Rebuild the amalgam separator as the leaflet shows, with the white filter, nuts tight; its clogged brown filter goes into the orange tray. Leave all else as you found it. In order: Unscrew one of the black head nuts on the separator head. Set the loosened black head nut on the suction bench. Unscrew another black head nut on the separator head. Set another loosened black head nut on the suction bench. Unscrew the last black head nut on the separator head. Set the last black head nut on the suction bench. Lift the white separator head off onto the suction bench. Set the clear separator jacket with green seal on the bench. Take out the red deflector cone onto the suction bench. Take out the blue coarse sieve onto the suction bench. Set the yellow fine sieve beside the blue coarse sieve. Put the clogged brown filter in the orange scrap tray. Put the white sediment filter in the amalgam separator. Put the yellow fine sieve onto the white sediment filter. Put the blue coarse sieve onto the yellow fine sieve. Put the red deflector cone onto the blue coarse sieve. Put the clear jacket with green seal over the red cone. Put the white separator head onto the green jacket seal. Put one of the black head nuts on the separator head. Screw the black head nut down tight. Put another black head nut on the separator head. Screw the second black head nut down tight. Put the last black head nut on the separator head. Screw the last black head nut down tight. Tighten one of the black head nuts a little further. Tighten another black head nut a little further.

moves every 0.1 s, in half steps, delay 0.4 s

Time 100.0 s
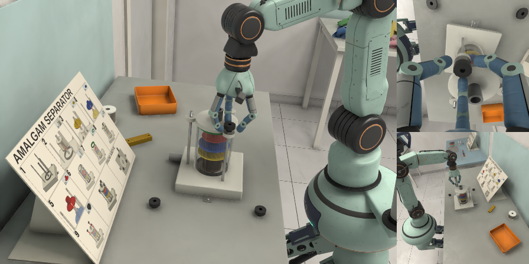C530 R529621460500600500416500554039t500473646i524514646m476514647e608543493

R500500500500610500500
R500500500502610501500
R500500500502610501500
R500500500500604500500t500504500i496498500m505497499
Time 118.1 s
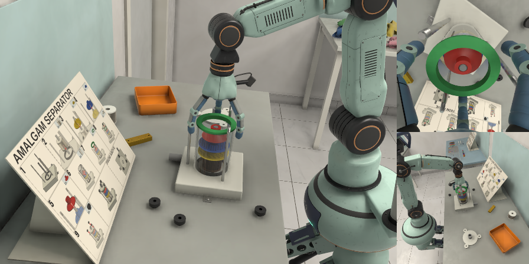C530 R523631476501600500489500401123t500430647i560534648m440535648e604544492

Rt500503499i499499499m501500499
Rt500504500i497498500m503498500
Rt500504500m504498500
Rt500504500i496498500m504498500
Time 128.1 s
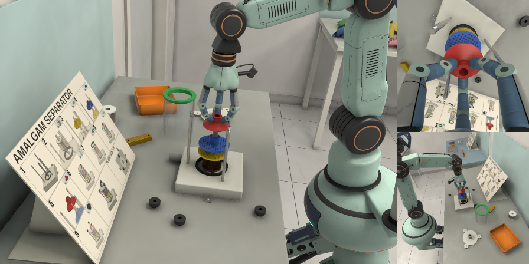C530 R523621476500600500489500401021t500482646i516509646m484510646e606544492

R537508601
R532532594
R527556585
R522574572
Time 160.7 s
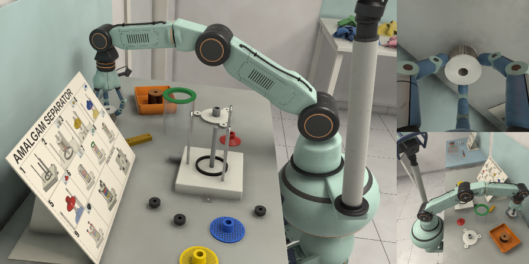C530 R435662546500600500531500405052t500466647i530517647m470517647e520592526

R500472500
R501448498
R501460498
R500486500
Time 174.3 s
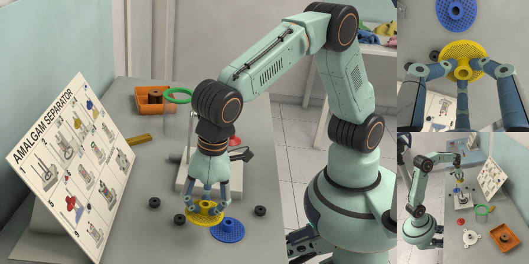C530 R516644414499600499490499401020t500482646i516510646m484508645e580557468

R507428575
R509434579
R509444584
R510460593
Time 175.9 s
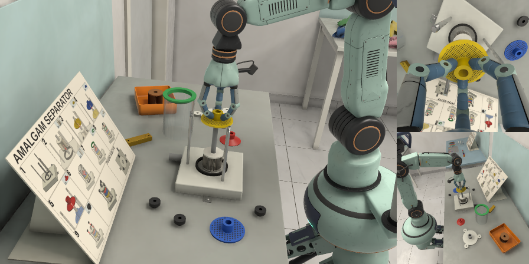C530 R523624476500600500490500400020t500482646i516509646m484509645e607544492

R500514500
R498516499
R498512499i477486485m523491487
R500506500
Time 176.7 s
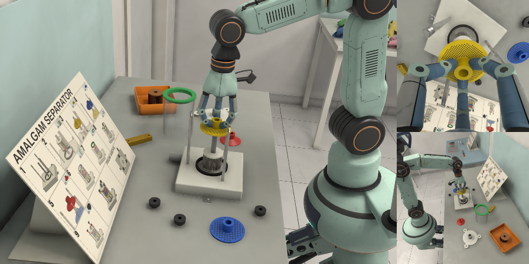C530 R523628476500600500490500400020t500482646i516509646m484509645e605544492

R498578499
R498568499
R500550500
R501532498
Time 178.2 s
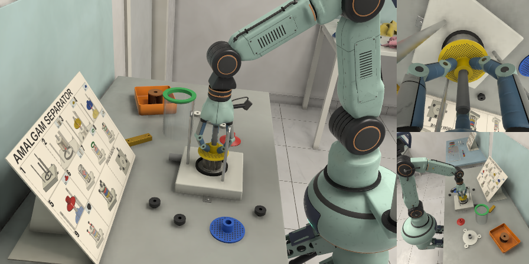C530 R523647476500600500490500400024t500481646i518510646m483510646e599546490

R500400497i502501500
R502404491t500499500i501501500m498501500
R506430466m499501500
R509462434t500498500i502501500m498502500
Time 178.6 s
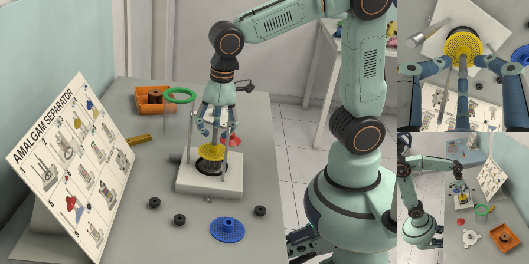C530 R523632476499600500490500401041t500471646i525514646m476514646e604544491

R513490411
R512508403t500498500i502501500m498501500
R514518401t500498500
R515526405
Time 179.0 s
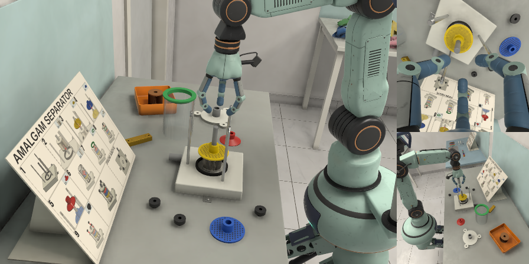C530 R524614471499600500490500401044t500470646i526515646m474515646e608543492

R513534427
R508538451
R507550458
R508562454
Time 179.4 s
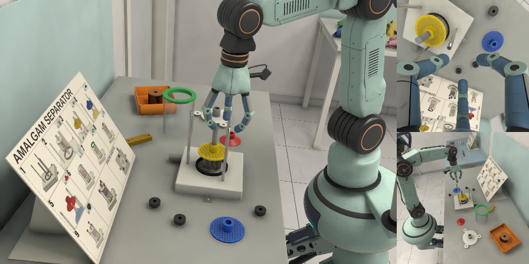C530 R527616450500600501490501401049t500467647i528516646m472516646e604544490

R508576451
R506584453
R508588451
R508586454
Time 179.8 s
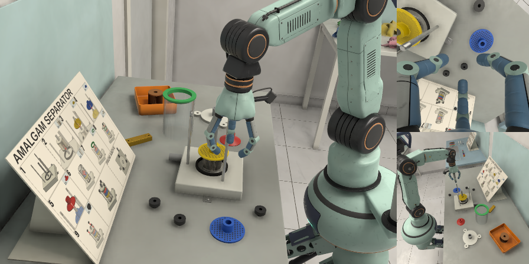C530 R529626438500600501490501401049t500467647i528516646m472516646e599546487

R506578463
R505566475
R503538487
hold
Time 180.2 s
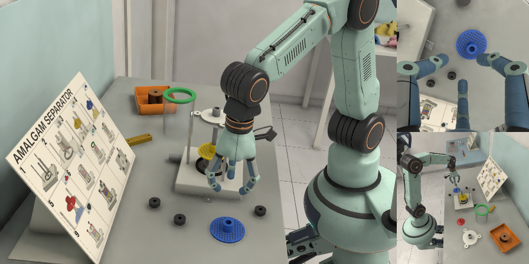C530 R530644427500600501490501401049t500467647i528516646m472516646e592549480

hold
hold
hold
hold
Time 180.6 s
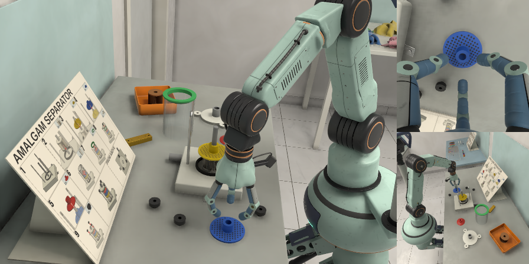C530 R531656422500600500490500400049t500467647i528516646m472516646e587552474

R500532500
R500560503t500504500i497498500m503498500
R499560502t500505498i494497498m506497498
R500542500t500503500i497499500m503499500
R503524500t500506499i492496498m507496498
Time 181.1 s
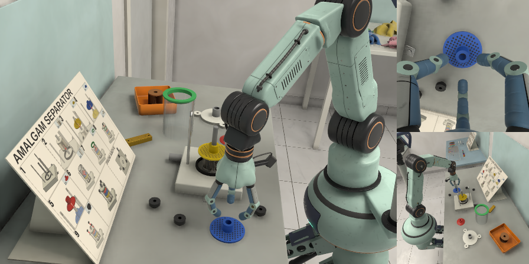C530 R531656422500600500490500401049t500467647i528516646m472516646e587552475

Rt500498501i501501501m498501501
R500500500t500506498i492495497m508495497
Rt500503501i498499502m501499502
Rt500503501i498498501m502499501
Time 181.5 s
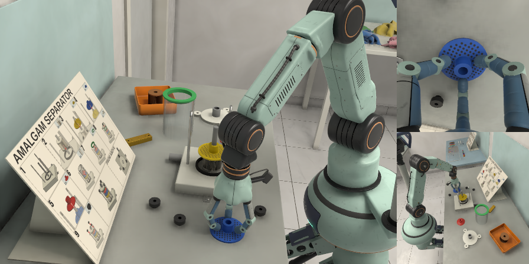C530 R531668422500600500490500401041t500471646i524514646m476514646e583555471

Rt500502501i499499502m500500502
Rt500504500i496498500m503498500
Rt500505500i496498500m504498500
Rt500504500i496497500m504498500
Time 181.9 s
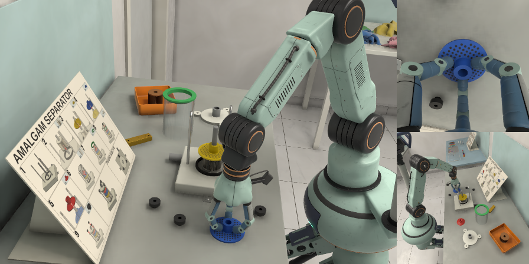C530 R531668422500600500490500401031t500476646i519511646m480511645e583555471

Ri496497500m504498500
Rt500503499i496497498m504498499
Rt500511495i487492492m513493493
Rt500518491i478488486m521488487
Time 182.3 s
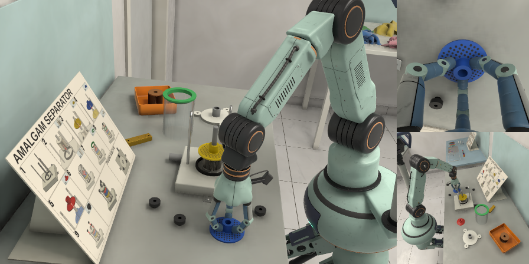C530 R531668422500600500490500400025t500479647i517510647m482510646e583555471

Rt500519490i477487485m523487485
hold
Rm522486486
hold
Ri477489486
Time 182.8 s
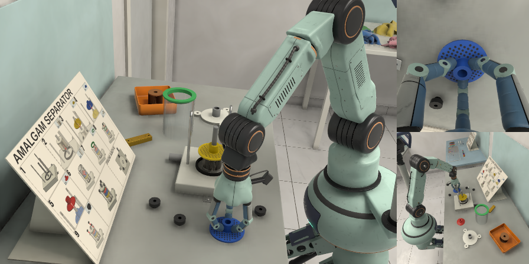C530 R531668422500600500490500401021t500481646i515508646m484510646e583555471

R500494500
R500464503
R501432508
R499414520
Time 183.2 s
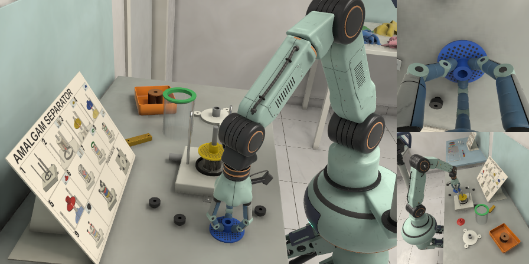C530 R531668422500600500490500401020t500482646i515508646m484510646e583555471

R495406530
R493408536
R494408537
R494408537
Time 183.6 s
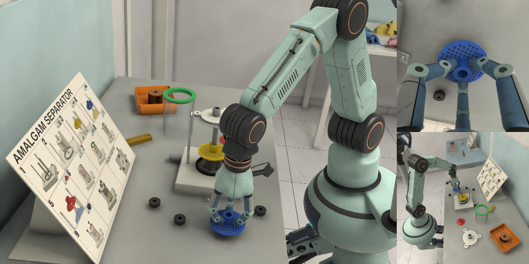C530 R531661423500600500490500400020t500482646i515508646m484510646e586552474

R493408539
R493410544
R491414550
R489424562
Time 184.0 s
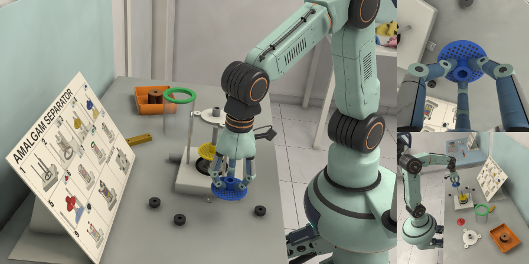C530 R530640431500600499490499400020t500482646i515508646m484510646e594548482

R487438570
R485462582t500517492i477490486m522486485
R484480592
R483492596
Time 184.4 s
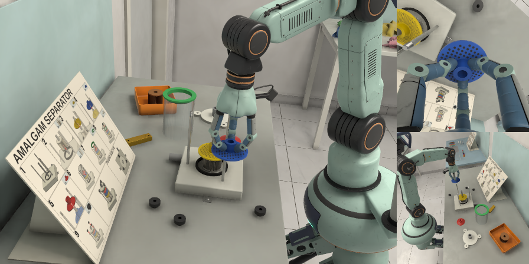C530 R529620441500600499490499401020t500482646i515508646m484510646e601545488

R483500593
R489532575
R494564547
R496576523
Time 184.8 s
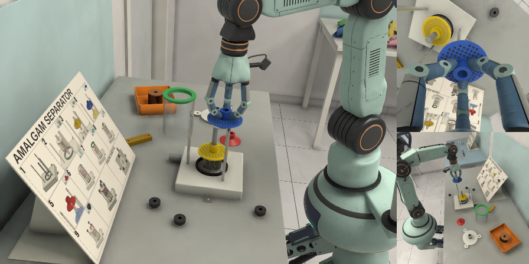C530 R526610459500600499490499400020t500482646i515508646m483509646e606544492

R499564507
R499538502
R500512500
hold
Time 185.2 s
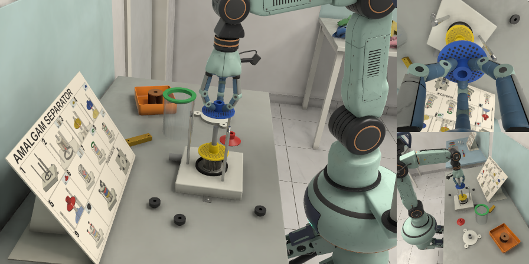C530 R523617475500600499490499400020t500482646i515508646m483509646e608543492

hold
R500504500i477491487
R502510501
R502512501
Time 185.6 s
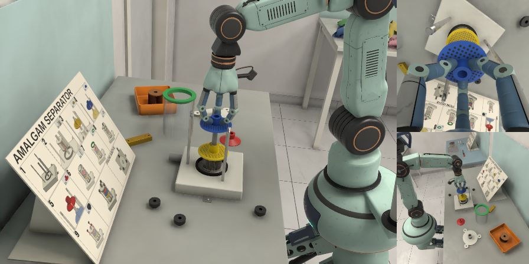C530 R523626476500600500490500400020t500482646i515508646m483509646e606544492

R500512500
hold
hold
hold
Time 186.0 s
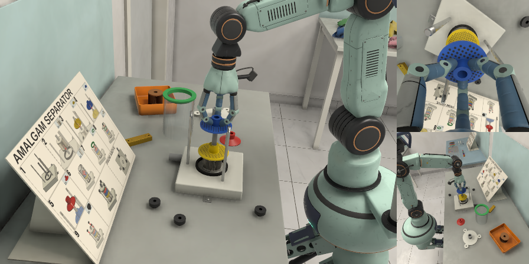C530 R523627476500600500490500400020t500482646i514509646m483509646e606544492

R502524501
R500548500
R500550500
R500542500
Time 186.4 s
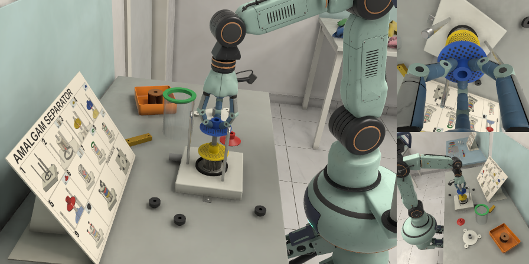C530 R523628476500600500490500400020t500482646i514509646m483509646e606544492

R502530501
R500520500
R500510500
hold
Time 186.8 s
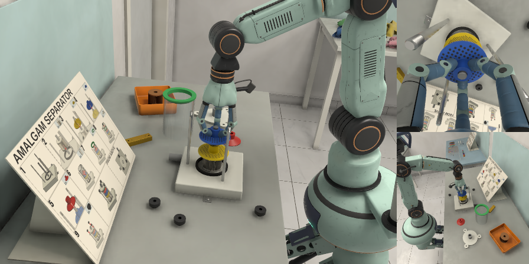C530 R523636476500600500490500400020t500482646i514509646m483509646e603544491

hold
Rt500512494i483493491m519489489
R500500500t500504498i494498497m507496497
Rt500499500i501500500m499500500
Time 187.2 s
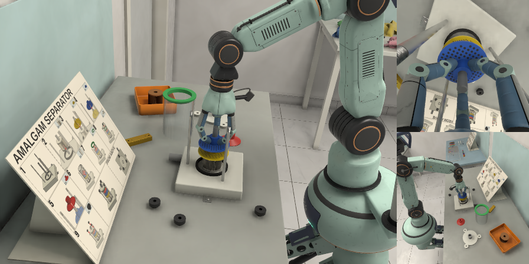C530 R523641476500600500490500400020t500482646i514509646m483509646e602545491

R500494500t500497500i503502500m497501500
R499464502t500495500i504502500m496502500
R499428502t500489500i511506500m491505500
R500406500m493505500
R502400501t500494500i507504500m496503500
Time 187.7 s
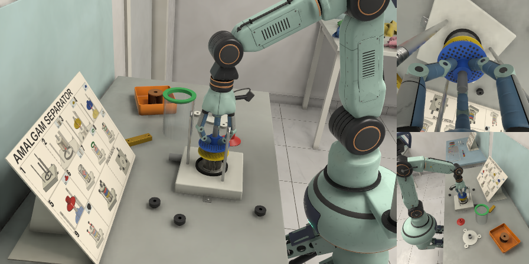C530 R523641476500600500490500400023t500481646i515509646m482510646e602545491

R506410518t500498500i504502500m499502500
R513430540t500498500m499501500
R524464568
R529498589i502501500m498501500
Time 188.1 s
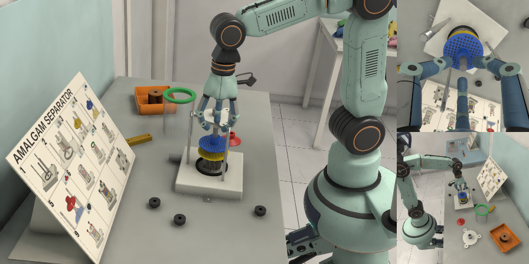C530 R523627476500600500490500401040t500471646i523514646m475514646e606544492

R534514598
R534522595
R527530576
R519540558
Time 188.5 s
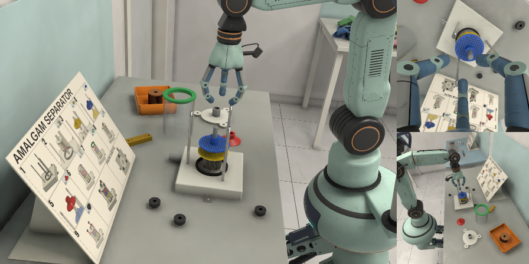C530 R526613485499600500490499400047t500468646i527516646m473516646e613543492

R515552547
R513562546
R516576548
R517588551
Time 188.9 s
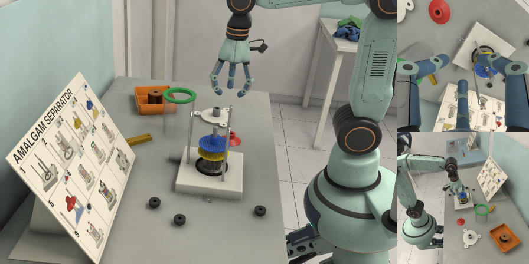C530 R533617504500600499490499401049t500468646i528517646m472516646e618542490

R517592551
R518590550
R514582539
R512570526
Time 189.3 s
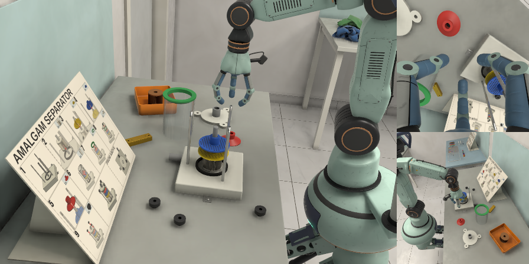C530 R536631515500600499490499400049t500468646i528517646m472516646e615542489

R505538512
R502512504
hold
hold
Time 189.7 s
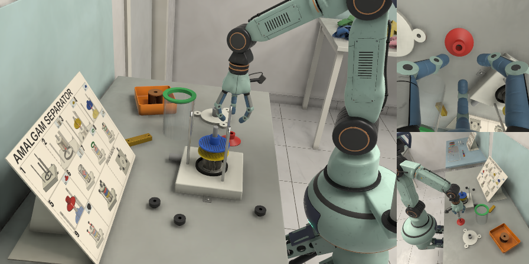C530 R540650525500600499490499400049t500468646i528517646m472516646e607544492

R500530500
R502560501t500503500i497498500m503498500
R502556501i495497499m506497499
R500536500i497498500m503498500
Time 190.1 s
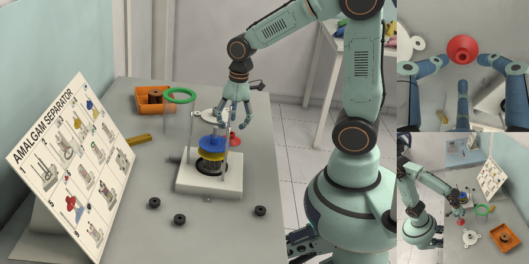C530 R540655527500600500490500401049t500468646i528517646m472516646e604544493

R500518500t500505499i494496498m507496498
Rt500512496i486492494m515491494
R500500500t500502500i497498500m504498499
Rt500501502i500500503m501500502
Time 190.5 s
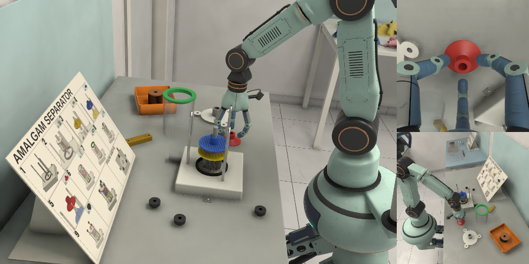C530 R540665527500600500490500400045t500470646i527515646m474515646e599546495

Rt500497502i503502503m498502502
Rt500508497i491495496m509495496
Rt500517493i479488489m520488489
Rt500503501i498499501m501499502
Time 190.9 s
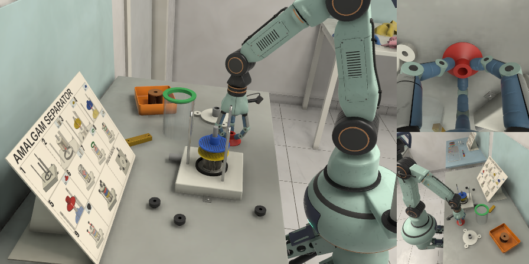C530 R540667527500600500490500400025t500478644i517510643m484509643e597546496

Rt500500501i498499500m501500500
Rt500507497i489494495m510495495
Rt500515492i480488487m520489487
Rt500516492
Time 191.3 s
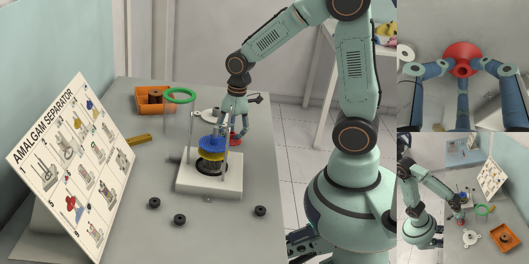C530 R540667527500600500490500400022t500479644i517510644m485509644e597546496

Rt500514493
Rm518491489
hold
hold
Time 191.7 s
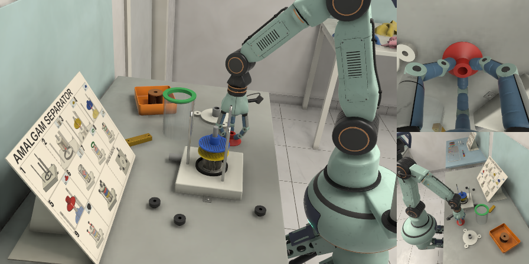C530 R540667527500600500490500400022t500480645i516510645m485508644e597546496

R498464496m519492489
R495428490
R494410479
R490408468
R487410463
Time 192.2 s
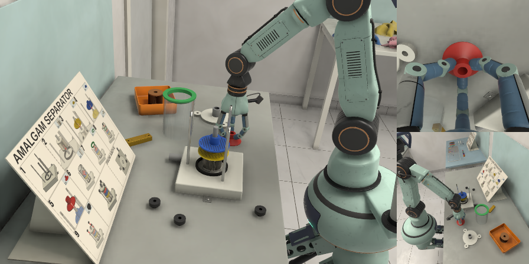C530 R540666527500600500490500401021t500480645i516510644m485508644e597546496

R486410461
R484406463
R483408462
R484412457
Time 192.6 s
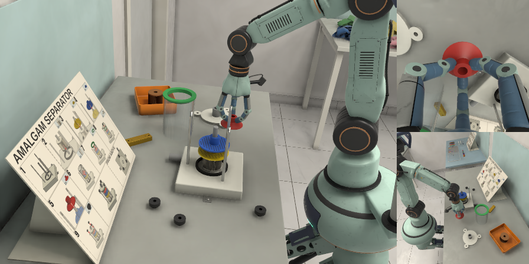C530 R539647522499600500490500401021t500480645i516510644m486508644e608543491

R481416452
R479426442
R473438430
R469458416
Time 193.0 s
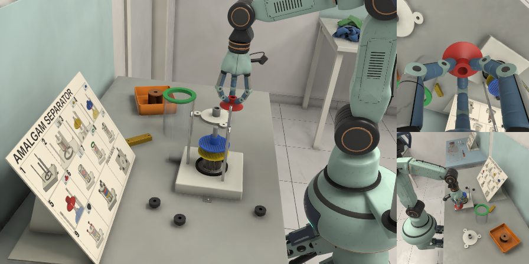C530 R535626513500600501490501401021t500480645i516509644m486508644e616542489

R469478407i481488488m519493489
R466488408
R466498410
R475532434
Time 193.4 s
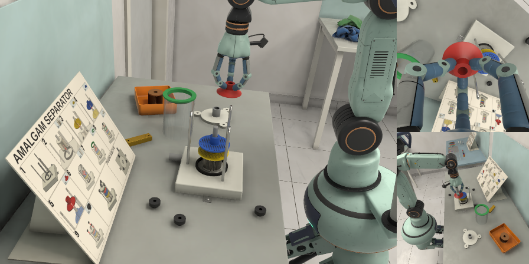C530 R530610499500600501490501401021t500480645i516509644m485508644e617542490

R484566460
R492576482
R498566493
R501540498
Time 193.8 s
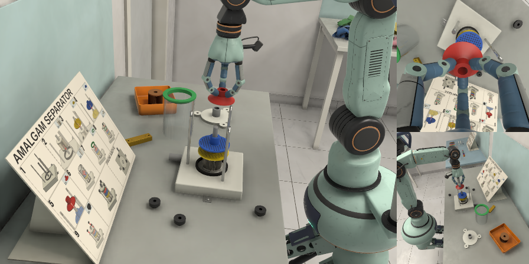C530 R524609479500600501490501401021t500480645i516509644m486508644e610543492

hold
hold
hold
R500506500
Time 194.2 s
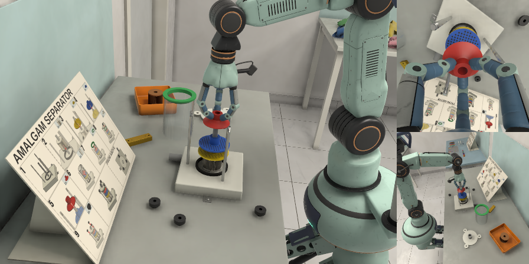C530 R522624476500600500490500401021t500480645i516509644m486508644e606544492

R500512500
R500514500
R500512500
hold
